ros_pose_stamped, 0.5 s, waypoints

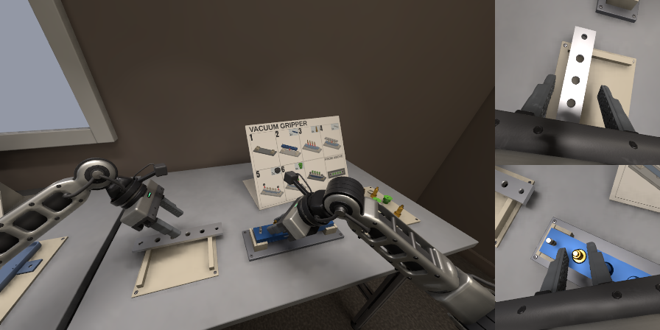R 428 -121 65, 42 43 -80, 71 -70 0, 27. L 454 145 81, 8 -54 -84, -99 -13 0, 59. Base. Camera 130 -10 434, 86 -10 -50, -11 -99 0
right_pose: {position: {x: 0.4280, y: -0.1206, z: 0.0646}, orientation: {x: -0.876, y: -0.365, z: -0.291, w: 0.124}}
right_gripper: {position: 0.0266}
left_pose: {position: {x: 0.4545, y: 0.1455, z: 0.0808}, orientation: {x: 0.720, y: -0.632, z: 0.216, w: 0.187}}
left_gripper: {position: 0.0589}
base: {forward: 0.0000, left: 0.0000, turn_left: 0.000}

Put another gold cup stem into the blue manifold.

right_pose: {position: {x: 0.4425, y: -0.1599, z: 0.1348}, orientation: {x: -0.889, y: -0.330, z: -0.297, w: 0.112}}
left_pose: {position: {x: 0.4546, y: 0.1454, z: 0.0806}, orientation: {x: 0.720, y: -0.632, z: 0.216, w: 0.187}}
